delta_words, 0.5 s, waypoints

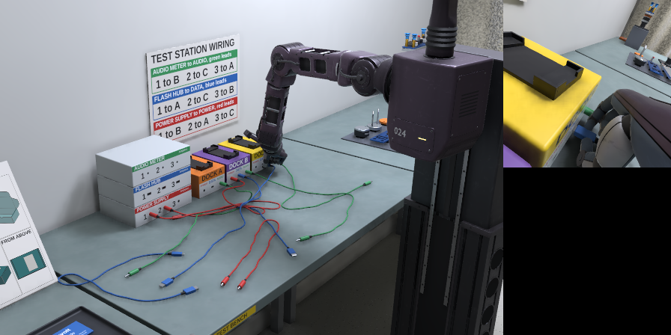R 57 776 1973, -27 93 25, 55 -6 83, 2, tips 11 28 90, 15 48 92, 5 37 53, -8 36 47, -18 35 43. Base. Camera 1642, 0 37 93, 100 -1 0

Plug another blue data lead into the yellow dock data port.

R left 10 up 1 away 4 tipleft 1 close 2t507522485i505478482m500500500r500500501l501500500 B500500500
